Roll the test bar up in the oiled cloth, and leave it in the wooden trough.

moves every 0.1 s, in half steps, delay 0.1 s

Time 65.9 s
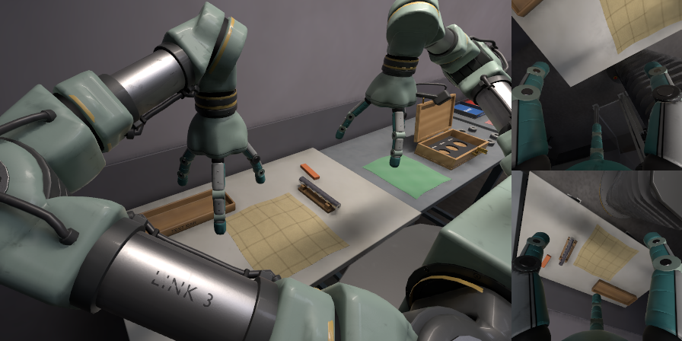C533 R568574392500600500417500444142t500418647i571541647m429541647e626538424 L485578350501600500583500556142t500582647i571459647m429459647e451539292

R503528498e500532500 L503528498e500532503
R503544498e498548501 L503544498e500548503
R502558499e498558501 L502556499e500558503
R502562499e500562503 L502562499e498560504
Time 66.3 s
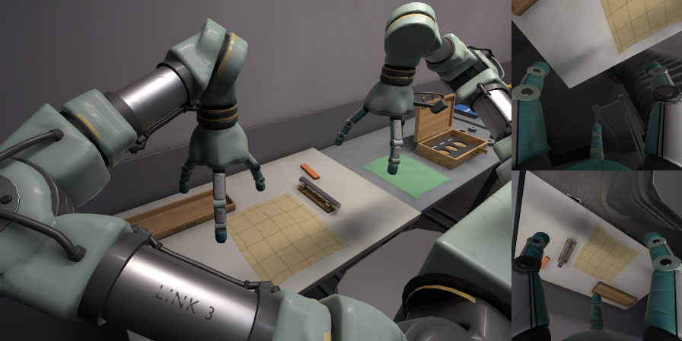C533 R568579392500600500417500444142t500418647i571541647m429541647e626543424 L486583350501600500583500556142t500582647i571459647m429459647e451543292

R500556497e498558501 L502556499e500556503
R500552497e498556501 L502552499e500554503
R502548496e499552498 L503546498e501552502
R503552498e500556500 L503550498e500556503
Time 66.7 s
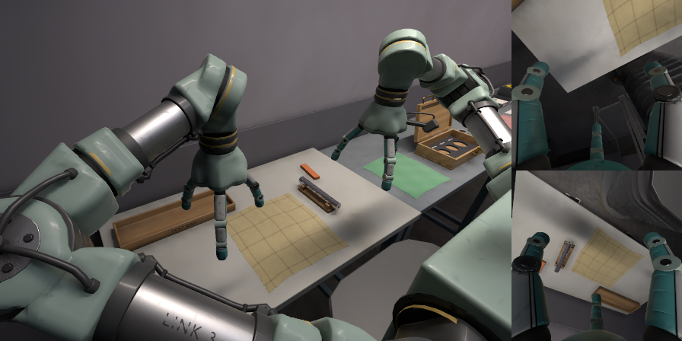C533 R568589392500600500417500444142t500418647i571541647m429541647e626552424 L485593350501600500583500556142t500582647i571459647m429459647e451553292

R503552498e500554500 L503550498e500556503
R502550499e500554500 L502550499e500554503
R502550499e498554501 L502550499e500554503
R502548499e500552500 L502548499e501550502
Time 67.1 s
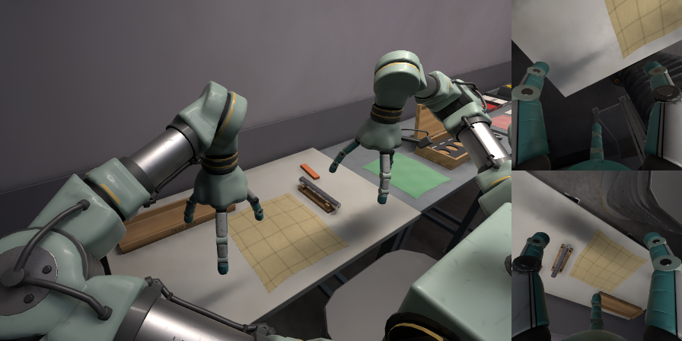C533 R568598392500600500417500444142t500418647i571541647m429541647e626561424 L486602350501600500583500556142t500582647i571459647m429459647e451562292

R502548499e500552500 L502548499e501552502
R502550499e500552500 L502550499e501554502
R502546499e499550498 L502546499e502552503
R502536499e499544498 L502536499e502544503
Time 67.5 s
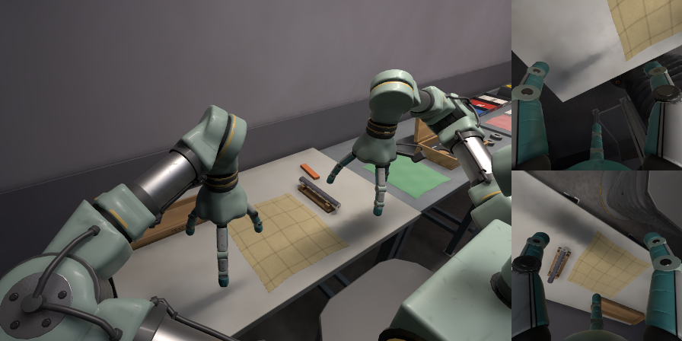C533 R568607392500600500417500444142t500418647i571541647m429541647e626570424 L486611350501600500583500556142t500582647i571459647m429459647e451570292

R502520496 L503520498
hold
R502500496
hold
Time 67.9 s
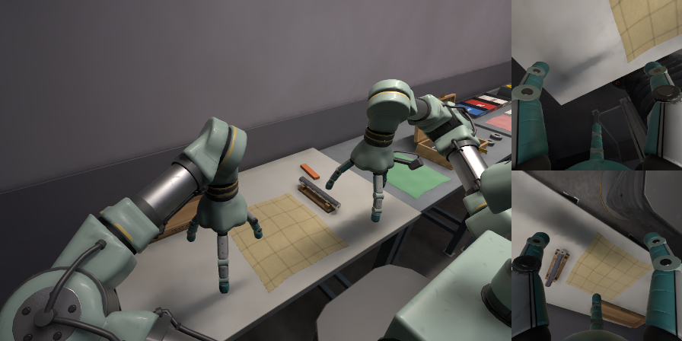C533 R568611392500600500417500444142t500418647i571541647m429541647e626576424 L486615350500600500583500556142t500582647i571459647m429459647e451576292

hold
hold
hold
R500500507t500506500i495497500m505497500 L502500499500494500500t500494500i495503500m505503500
R499500516t500512500i490494500m510494500 L504502499500488500500t500488500i489506500m511506500
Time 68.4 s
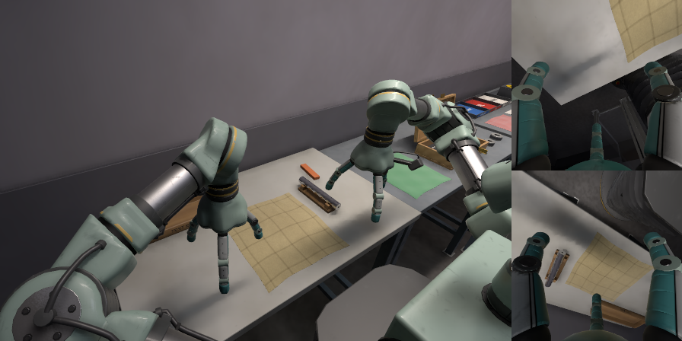C533 R568611392500600500417500444142t500418647i571541647m429541647e626576424 L486615350501600500583500556142t500582647i571459647m429459647e451576292

R499500526t500511500i490494500m510494500 L506502498500480500500t500489500i490506500m510506500
R500500530t500509499i491495499m509495499 L505502496500476500500t500491500i491505500m509505500
R499502536t500506500i491495500m509495500 L506502495500472500500t500494500i490506500m510506500
R497504540t500505500i490495500m510495500 L507504493500468500500t500495500i490506500m510506500
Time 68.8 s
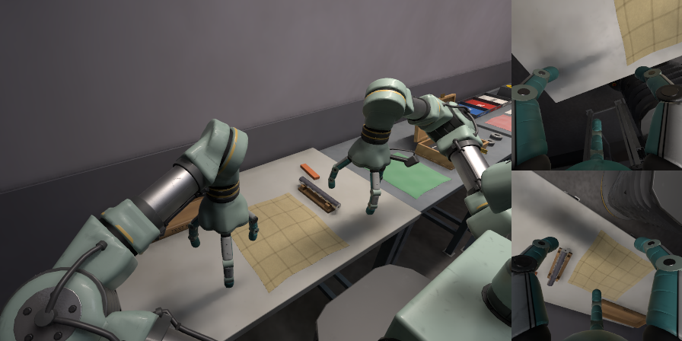C533 R567611397500600500417500444118t500432647i558533647m442533647e627576424 L486615349501600500576500565119t500568647i558466647m442466647e451577293

R496506542t500506500i490494500m510494500 L508504494500466500500t500495500i491506500m509505500
R494506546t500507500i490494500m510494500 L506504495500464500500t500493500i490506500m510506500
R492508550t500508500i490494500m510494500 L506502495500462500500t500492500i490506500m510506500
R489510553t500508500i491495500m509495500 L508504494500458500500t500492500i490505500m510506500
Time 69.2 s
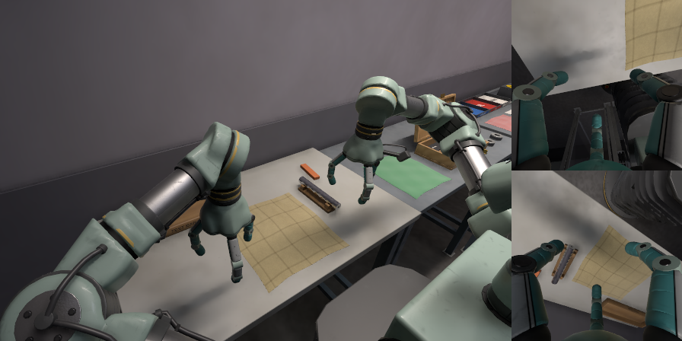C533 R566612404500600499417500444095t500440647i546527647m454527647e630576424 L487616349501600500561500579095t500561647i546474647m454473647e450578293

R487512554t500508500i496498500m504498500 L510504493500456500500t500492500i490506500m510506500
R487514554t500508500i497498500m503498500 L510506493500456500500t500491500i490506500m510506500
R487516554t500509500 L511506495500456500500t500491500i489506500m511506500
R487516554t500502500i493496499m507496499 L511506495498454501500t500490500i490505500m510506500
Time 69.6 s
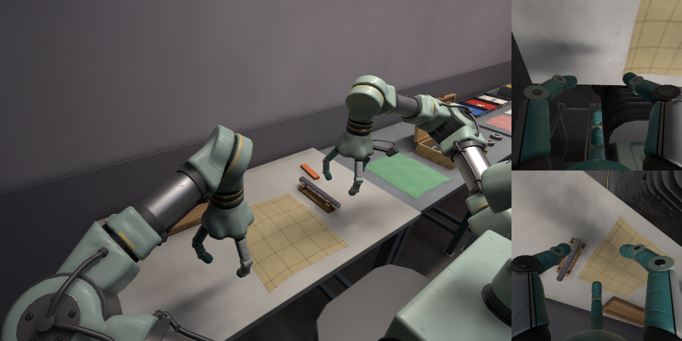C533 R564615413500600499417499444079t500450647i540523647m460523647e630577424 L488618348501600500539500592070t500550647i535480647m465480647e450580293

R488516551t500512498i481489495m519489495 L511504495500454500500t500488500i495503500m505503500
R488514548t500502500i501501500m499501500 L511504495500454500500t500488500i496502500m504502500
R486514549 L511504495500454500500i499501500
R484516549i510506502m490506502 L510504493500454500500t500492498i488507496m512507496
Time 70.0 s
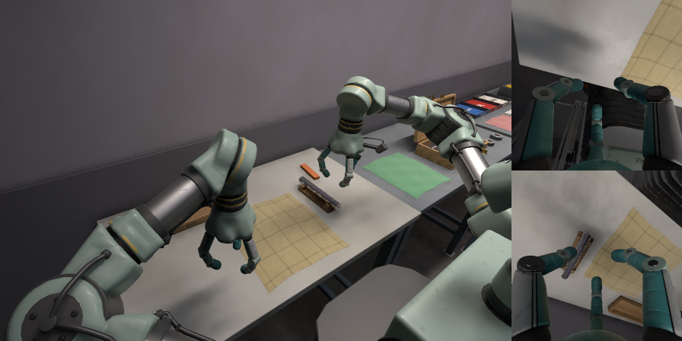C533 R561618423500600499417499444066t500457646i535520646m465520646e629578424 L490619347501600500510500600048t500535647i527484647m473485647e449582295

R482518547 L508504494500456500500t500496500i499500500m501500500
R484522546 L508506494500456500500t500491498i491505497m509505497
R485524543 L508504497500458500500t500499500i505497501m495497501
R488524541 L509504496500460500500t500501500
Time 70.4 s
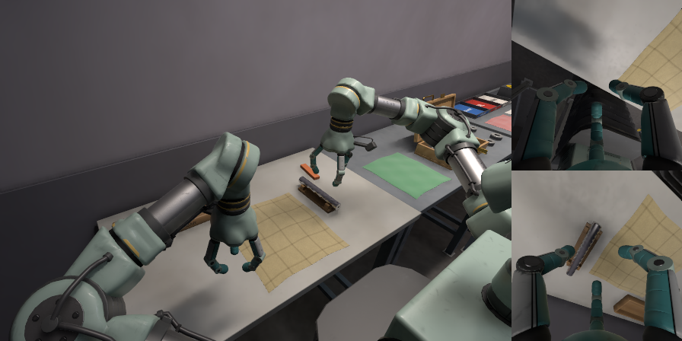C533 R558621431500600499417500444073t500455647i538522647m462522647e627579425 L491620347501600500487500599034t500528646i520488645m480488645e449584295

R489524535 L509504496498462501500t500503501e499518513
R489522533 L508504494498466501500
R487520527 L506502495500468500500
R488518524 L505502496500472500500
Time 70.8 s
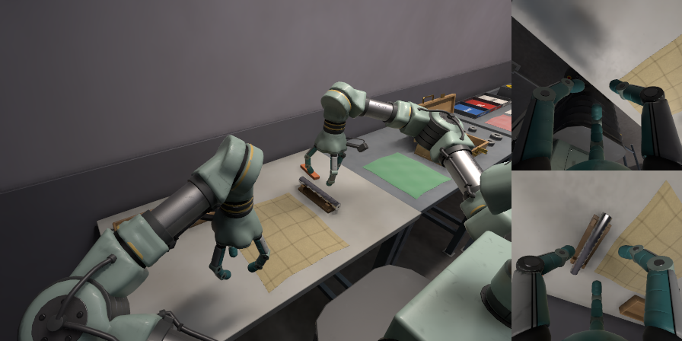C533 R556626438500600499417500444073t500455647i538522647m462522647e624582425 L492621346500600500464500593044t500530646i526485646m475485646e449587297

R488518521 L505500496500476500500
R490516517 L505500496500480500500
R495510511 L505498496500486500500
hold
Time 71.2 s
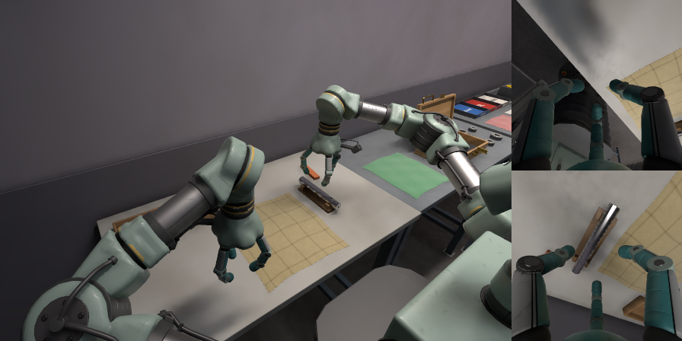C533 R554629441500600499417500444073t500455647i538522647m462522647e622583426 L493621346500600500453500588044t500530647i526485646m474485646e449587298

hold
hold
R502498499
hold
hold
L503496498
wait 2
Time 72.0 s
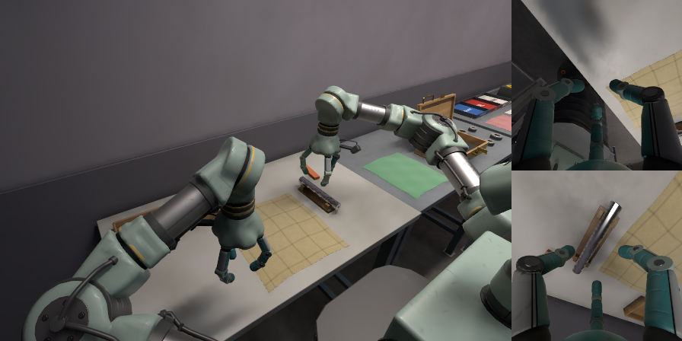C533 R554629442500600500417500444073t500455647i538522647m462522647e621584426 L493621346500600500451500587044t500530647i526485646m474485646e449588298

R503504498
R503510498
R503520498
R503524498
R503530498
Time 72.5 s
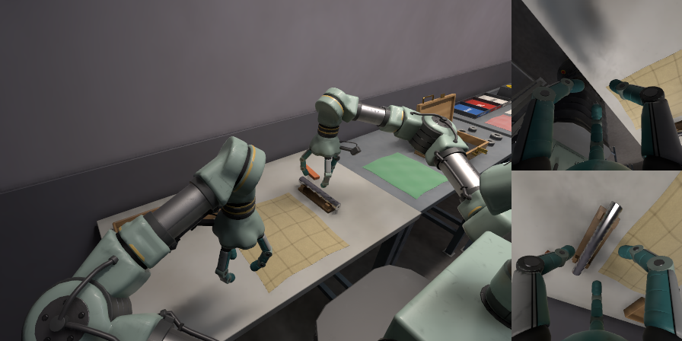C533 R554631441500600500417500444073t500455647i538522647m462522647e622585426 L493621346500600500451500587044t500530647i526485646m474485646e449587298

R503532498
R504536499500502500500
R504538502
R503538500
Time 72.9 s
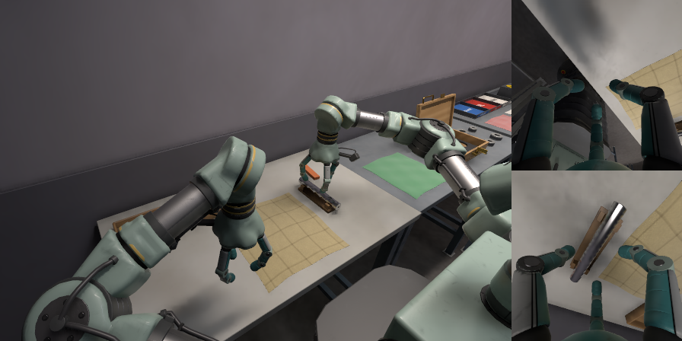C533 R554637441500600500417500444073t500455647i538522647m462522647e622589427 L493621346500600500451500587044t500530647i526485646m474485646e449587298

R503536500
R502532499
R502530499
R502524499
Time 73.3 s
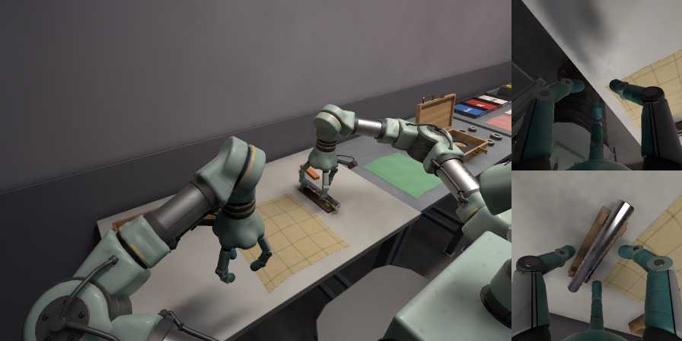C533 R554644442500600500417500444073t500455647i538522647m462522647e623594428 L493621346500600500451500587044t500530647i526485646m474485646e449587298

R500520500
hold
hold
hold
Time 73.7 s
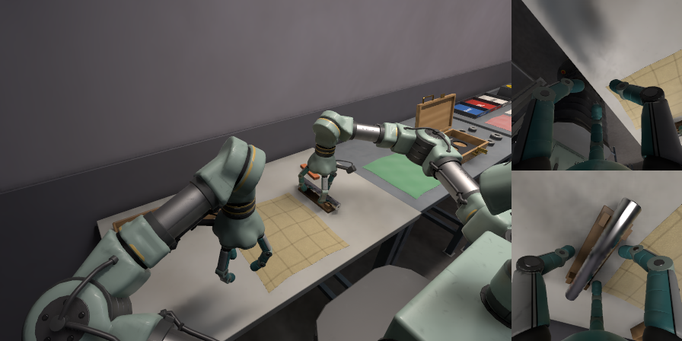C533 R554648442500600500417500444073t500455647i538522647m462522647e623596428 L493621346500600500451500587044t500530647i526485646m474485646e449587298

hold
hold
hold
R502496496
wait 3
Rt500504500i496498500m504498500
Rt500505500
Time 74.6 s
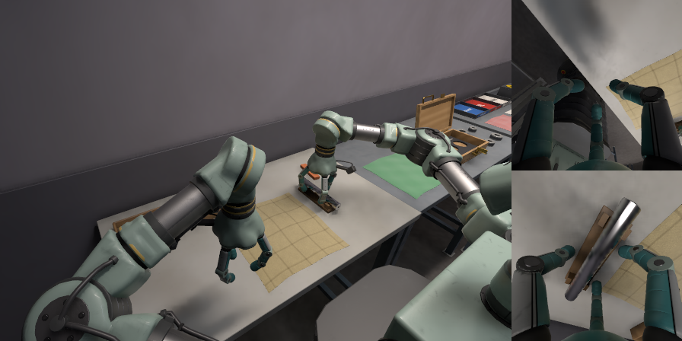C533 R554647442500600500417500444073t500455647i538522647m462522647e623596428 L493621346500600500451500587044t500530647i526485646m474485646e449587298

Rt500505500i496497500m504497500
Rt500505500i496497500m504497500
Rt500505500i496497500m504497500
Rt500505500i496498500m504498500
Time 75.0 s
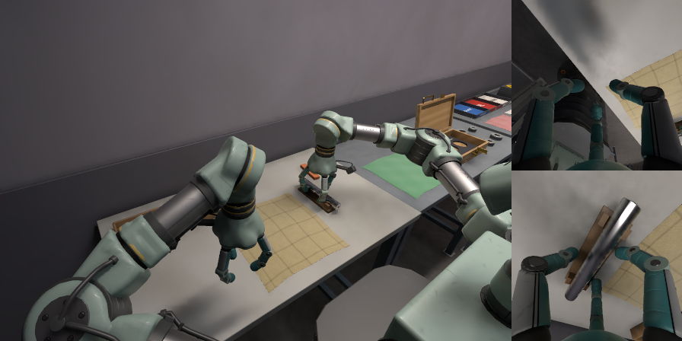C533 R554647442500600500417500444061t500462647i534519647m466519647e623596428 L493621346500600500451500587044t500530647i526485646m474485646e449587298

Rt500505500i495498500m505498500
Rt500505500i496498500m504498500
Rt500505500i496498500m504498500
Rt500505500i496497500m504497500
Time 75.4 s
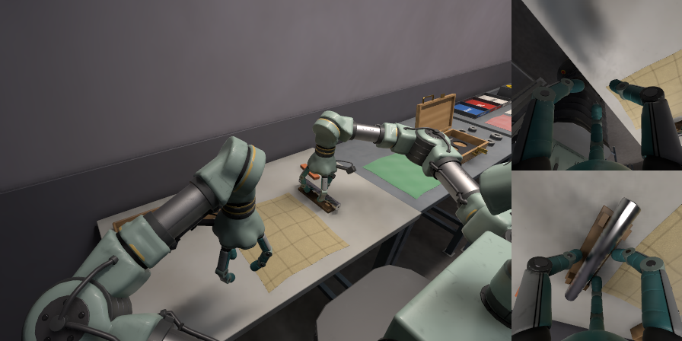C533 R554647442500600500417500444049t500468647i529517647m471517647e623596428 L493621346500600500451500587044t500530647i526485646m474485646e449587298

Rt500505500i496497500m504497500
Rt500505500i496497500m504497500
Rt500505500i496498500m504498500
Rt500501500i496498500m504498500
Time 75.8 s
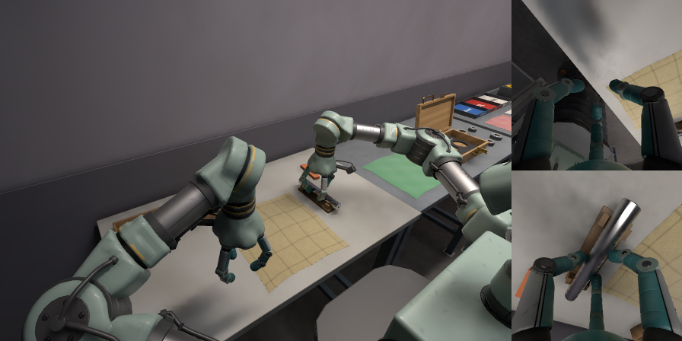C533 R554647442500600500417500444038t500474647i524514647m476514647e623596428 L493621346500600500451500587044t500530647i526485646m474485646e449587298

Ri496498500m504498500
Ri495497500m505497500
Ri495497500m499500500
Ri495497500m499500500
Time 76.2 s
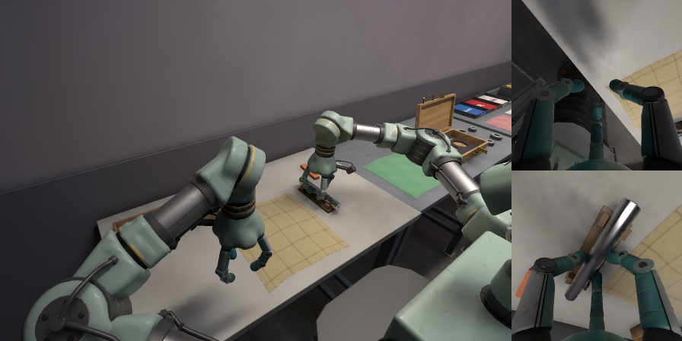C533 R554647442500600500417500444033t500473647i520512647m480512647e623596428 L493621346500600500451500587044t500530647i526485646m474485646e449587298

Ri495496499
Ri494496499
Ri494495499
hold
Ri494495499
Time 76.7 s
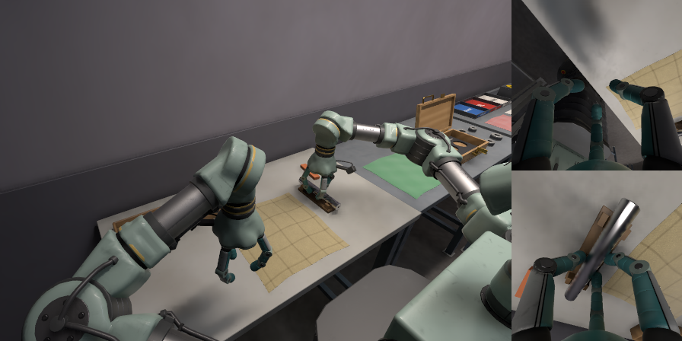C533 R554647442500600500417500444032t500473647i516511648m479512647e623596428 L493621346500600500451500587044t500530647i526485646m474485646e449587298

R502494499i494494499
R503488498i493494498 L503500498500496500500
R503480498i493493498 L503500498500494500500
R502474499t500501499i494494498 L503502498500492500500
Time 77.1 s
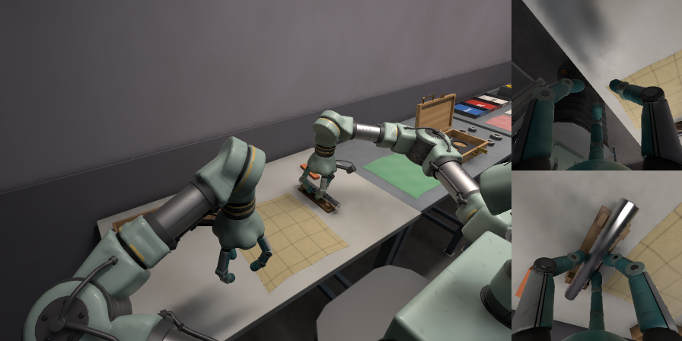C533 R554647442500600500417500444029t500473647i512510649m478512647e623595428 L493621346500600500450500587044t500530647i526485646m474485646e449588298

R502470499t500514495i484488489m515491493 L505502496501490502500
R502470499t500525488i473482477m529483482 L506502498501490502500
R503470498t500531483i467479466m536479472 L508502497500488500500
R503472498t500521487i476487476m527485478 L508502497500488500500
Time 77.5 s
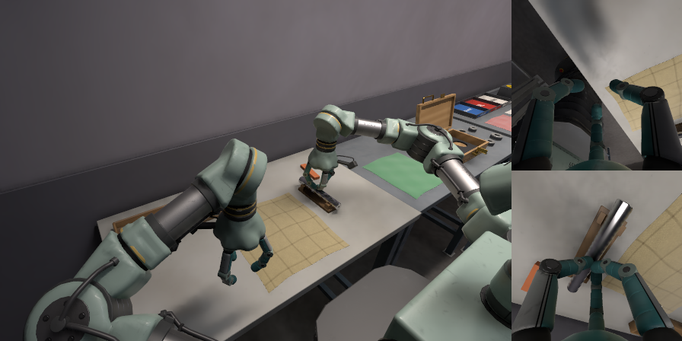C533 R554642442500600500417500444002t500487642i498497638m491505641e623593428 L494622346500600500446500584044t500530647i526485646m474485646e449588298

R501476494500498500500i479489481m524485480 L506502495500488500500
R500478493500492500500t500490508i520512521m488502510 L505504496500486500500
R493478487500484500500t500489509i526515528m481502515 L505504496500486500500
R489478481500480500500t500492508m481503516 L504504499500484500500
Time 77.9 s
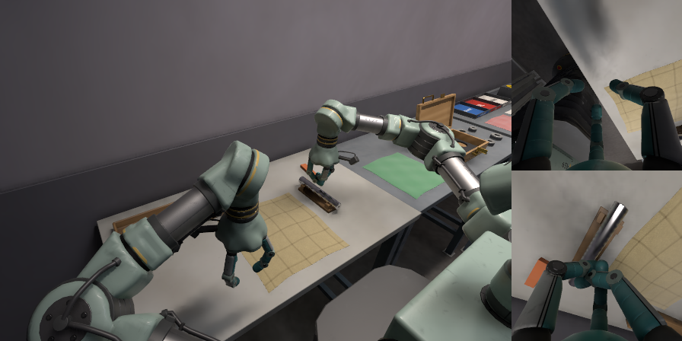C533 R554638441500600500418500443008t500492642i483489629m505504637e623590427 L494623345500600500439500580044t500530647i526485646m474485646e449589299

R482480471500478500500t500506502m495498504 L506502498500484500500
R477480465500478500500t500511500m502495500 L505502496500482500500
R475482459500478500500m505493499 L506504495500482500500
R475486456500478500500t500515493i497497497m513489491 L506506495500482500500
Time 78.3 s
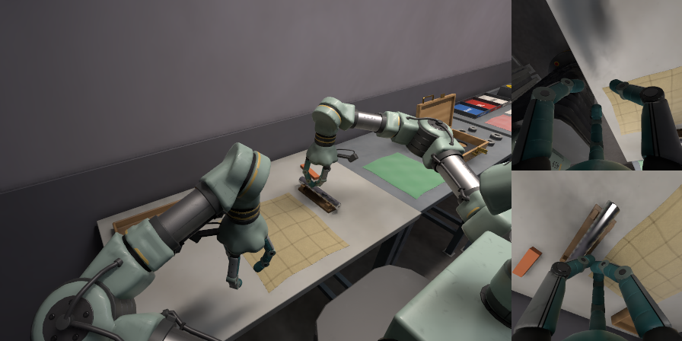C533 R551635436500600500427500432002t500490649i497500644m490510649e620587426 L495624345500600500431500572044t500530647i526485646m474485646e449591300

R477490455500476500500t500524486i486490487m525482480 L508506497500482500500
R478496456500472500500t500533477i475483473m536475465 L508504497500482500500
R479496458501468502500t500535474i473482469m538474461 L508504497500482500500
R479498458500464500500t500534475i475483471m535472463 L508506497500482500500
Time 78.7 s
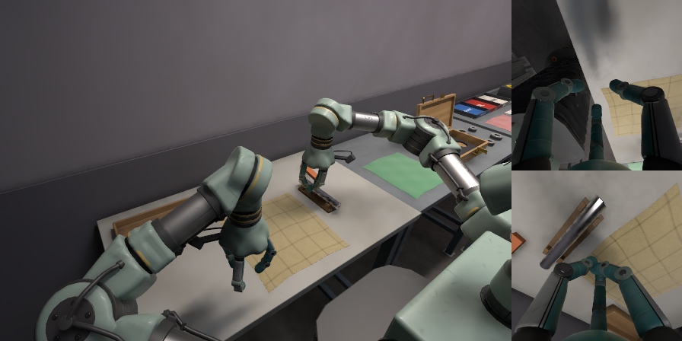C533 R547634430500600500437500423001t500496646i487496636m502509644e617586426 L496625345500600500425500566044t500530647i526485646m474485646e449592301

R478496456500464500500t500523481i496495496m515479480 L508506497500480500500
R478500456500464500500t500517486i509503513m502487495 L508506497500480500500
R480502455500462500500t500495504i527514530m481500516 L508506497500480500500
R480502455500462500500t500485509i533519531m474504520 L508506497500480500500e500504503
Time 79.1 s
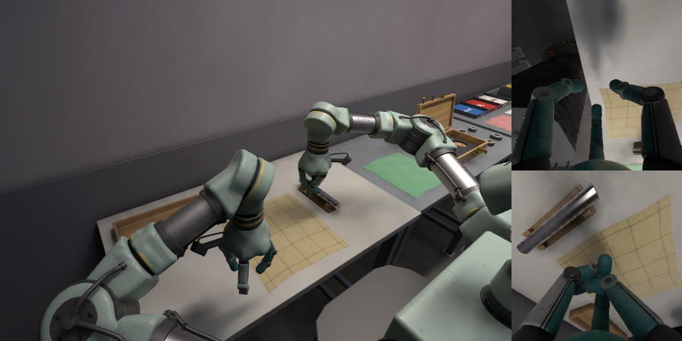C533 R543634423500600500454500411028t500511637i471484617m522499628e613585425 L497626345500600500418500557044t500530647i526485646m474485646e449594302

R481502457500462500500m475503517 L509506496500480500500
R483502456498462501500 L509504496500480500500
R483502456498462501500i517511512 L509506496500480500500
R483502456498462501500 L508506497500480500500
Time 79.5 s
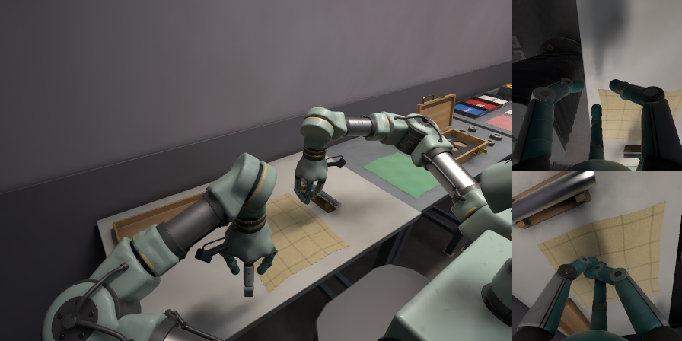C533 R540635415500600500475500403001t500494648i488494636m501507645e609584425 L498628344500600500411500546044t500530647i526485646m474485646e449595302

R483500456500462500500 L508506497500480500500
R484502455500462500500 L508506497500480500500
R485502456500464500500t500506496i511505507m503493497 L509504496501480502500
R487504458500464500500t500521487i496495495m521482482 L508504497501480502500
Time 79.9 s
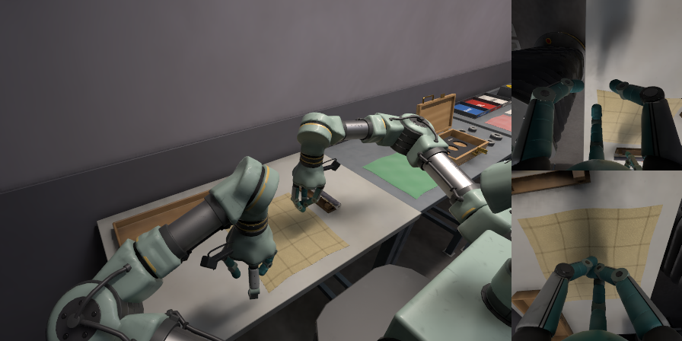C533 R537636408500600500497500400002t500493648i489496637m497507647e605584424 L499629344500600500407500536044t500530647i526485646m474485646e449597303

R488504459500464500500t500525483i491493490m526480476 L508502497500482500500
R487504462500464500500t500529480i487490486m529478470 L508504497500482500500e501504502
R486506463500466500500t500525482i492493491m523478475 L509504496500482500500
R484506465500466500500t500517488i502499502m509483488 L508504497500482500500e500500500
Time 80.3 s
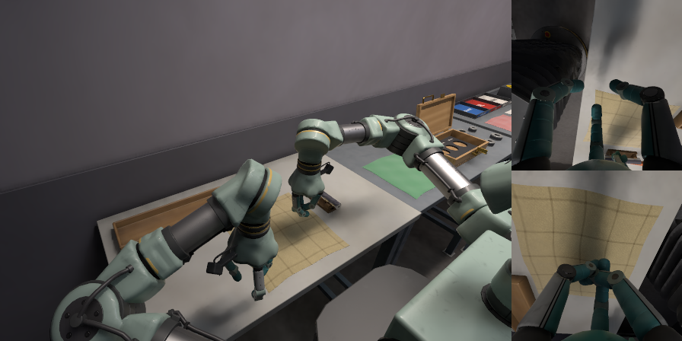C533 R534637402500600500519500402012t500502643i478489626m515504636e601584423 L500630344500600500403500525044t500530647i526485646m474485646e449598304

R488504467498468501500t500495503i524512520m483498511 L509504499500482500500
R491506467498470501500t500491505i527516522m479501513 L507504500500484500500
R493510470498476501500 L509506499500484500500
R494512472501480502500 L509504499500484500500
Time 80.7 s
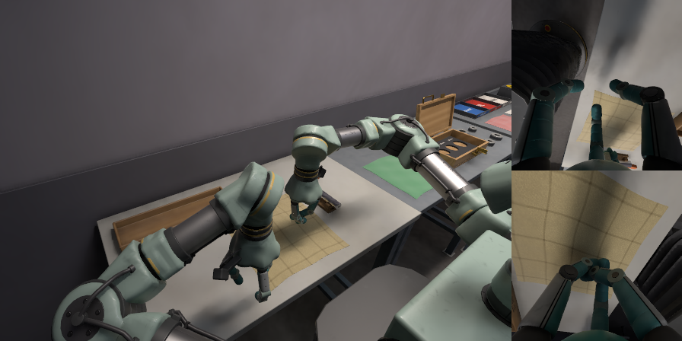C533 R532638395500600499538499407002t500495647i488493635m504506644e597584421 L501631344500600500401500514044t500530647i526485646m474485646e449599305

R496514474501484502500 L508502497500486500500
R497516475500486500500t500502499i515508511 L508502497500486500500
R496518478500488500500m496495501 L508502497500488500500
R498520480500488500500 L506504498500488500500
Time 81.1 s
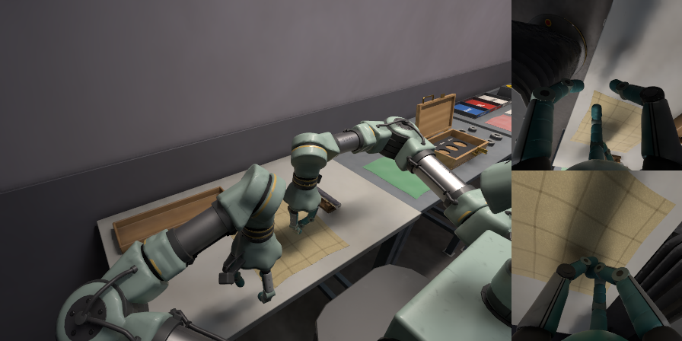C533 R531641392500600500545500411001t500494648i489495636m498507646e595585421 L502632343500600500400500507044t500530647i526485646m474485646e449600306

R497520482500490500500t500510494i507502505m507490494 L506502498500488500500
R497520482500490500500t500519489i498497498m518484485 L505502496500488500500
R498516484500490500500t500522486i495495495m522482481 L505502496500490500500
R499512486t500524484i492493492m524481477 L506502498500492500500
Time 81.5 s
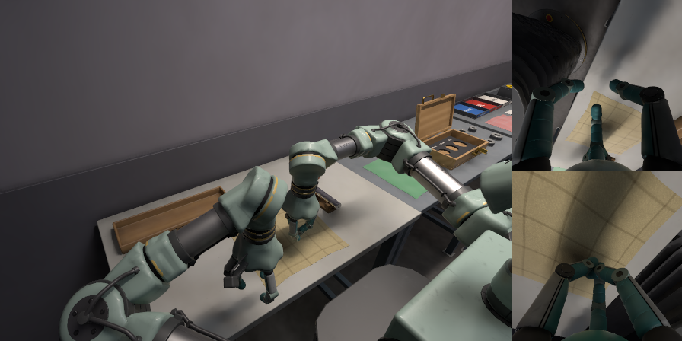C533 R530645389500600500550500414001t500495647i487495635m500506646e592587421 L502633343500600500400500500044t500530647i526485646m474485646e450601306

R502508489500494500500t500519487i497496497m517483483 L504500499500494500500
Rt500517489i501497500m512483486
Rm508484490
Rt500499500i519509515m489495505
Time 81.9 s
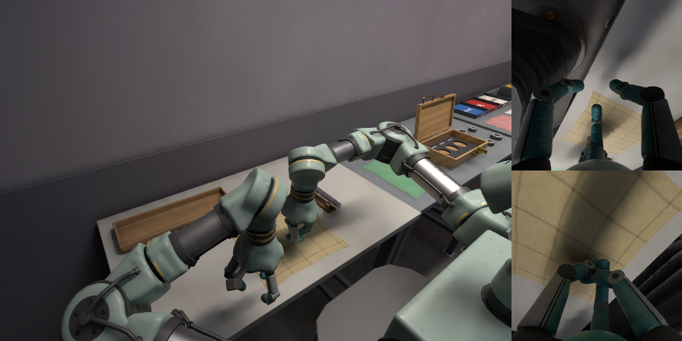C533 R530646387501600500553500415007t500500645i481490629m512505638e591589420 L503633343500600500400500496044t500530647i526485646m474485646e450602307

Rt500495503i522513518m483498509
hold
hold
hold
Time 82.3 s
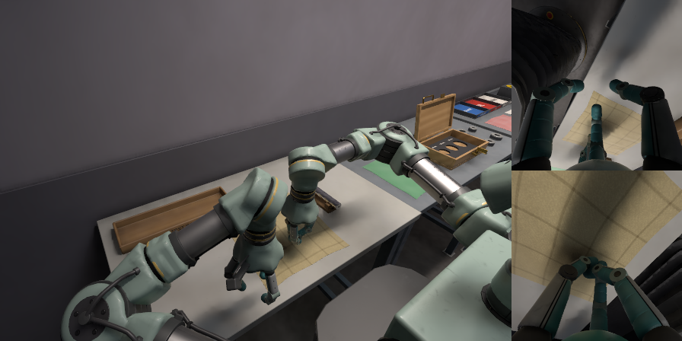C533 R530646387501600500553499415002t500494648i488493636m503506645e591589420 L503633343500600500400500496044t500530647i526485646m474485646e450602307

hold
hold
Rt500502498i515508510
hold
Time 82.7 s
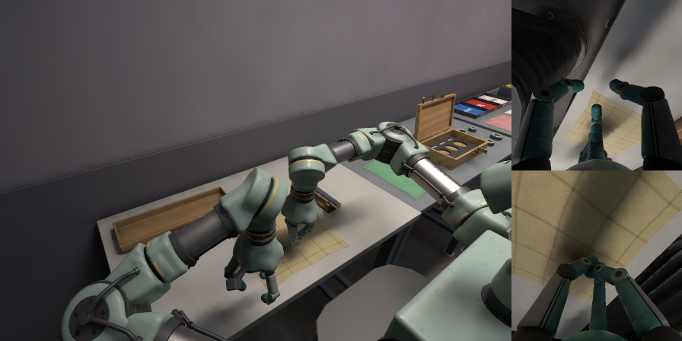C533 R530646387501600500553499415002t500493649i488495637m498507647e591589420 L503633343500600500400500496044t500530647i526485646m474485646e450602307

hold
Rt500513493i504501503m511488492
Rt500518489i499498498m518485486
Rt500518489
Ri500498499m516485486
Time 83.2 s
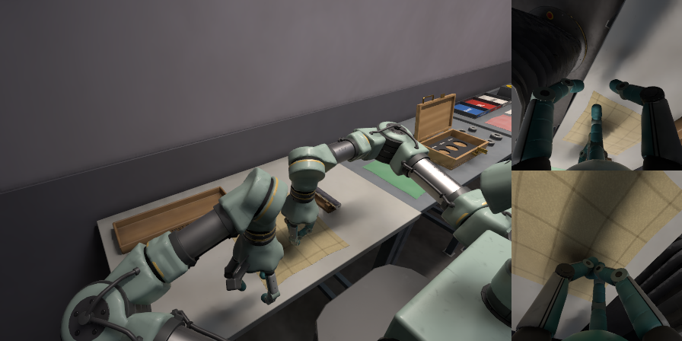C533 R530646387501600500553499415001t500495647i487495635m501506646e591589420 L503633343500600500400500496044t500530647i526485646m474485646e450602307

Rt500521486i495495495m519482481
Rt500522485i494494494m520481479
Rt500523484i494494493m521480478
Rt500520486i498496497m515481482
